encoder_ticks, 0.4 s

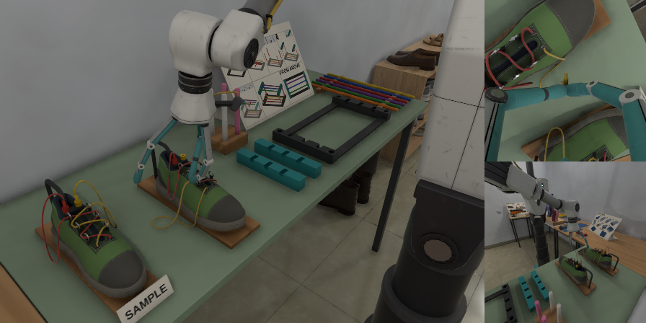R joints 96 21 -118 120 74 -65 -10, 472 27 956, 11 3 -99, -37 93 -1, 64, tips 0 -3 198, 4 3 199, -93 53 196. Torso joints 479. Camera -10 487 1419, 51 -67 -54, -80 -61 1
3141,2290,709,3409,2895,1314,1939,64,0,-3,198,4,3,199,-93,53,196,479

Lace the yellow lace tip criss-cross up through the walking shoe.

3146,2332,675,3446,2823,1364,1764,64,0,3,196,-1,-6,195,-92,53,195,482
